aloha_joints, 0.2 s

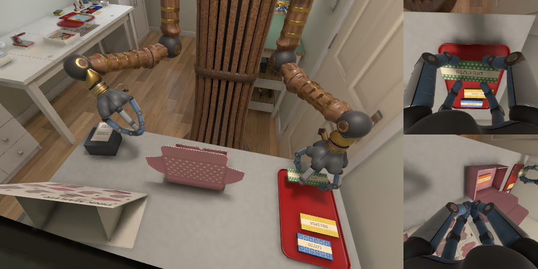R joints -4 -3 31 107 43 -111 -63, 496 -275 189, 13 62 -77, 61 56 55, 0, tips 0 -9 180, 8 1 179, -2 9 180, -10 -1 179. L joints 25 -4 -1 102 1 -97 -68, 482 414 82, 3 0 -100, -71 70 -2, 76, tips 0 50 178, 49 1 178, -1 -46 178, -51 -2 178. Torso joints 616. Base. Camera 948 48 751, -65 -11 -75, -20 98 3
[0.442, -0.063, -0.022, 1.784, 0.014, -1.691, -1.195, 0.39, 0.000, 0.050, 0.178, 0.049, 0.001, 0.178, -0.001, -0.046, 0.178, -0.051, -0.002, 0.178, -0.063, -0.056, 0.545, 1.874, 0.742, -1.933, -1.106, 0.00, 0.000, -0.009, 0.180, 0.008, 0.001, 0.179, -0.002, 0.009, 0.180, -0.010, -0.001, 0.179, 0.616, 0.000, 0.000, 0.000]

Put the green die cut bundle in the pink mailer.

[0.421, -0.096, -0.046, 1.864, 0.018, -1.713, -1.122, 0.31, 0.000, 0.044, 0.177, 0.046, -0.001, 0.177, 0.000, -0.044, 0.177, -0.043, 0.005, 0.176, -0.063, -0.056, 0.546, 1.875, 0.743, -1.933, -1.107, 0.00, 0.000, 0.024, 0.156, -0.035, 0.000, 0.144, 0.000, -0.035, 0.144, 0.030, 0.000, 0.145, 0.616, 0.000, 0.000, 0.000]
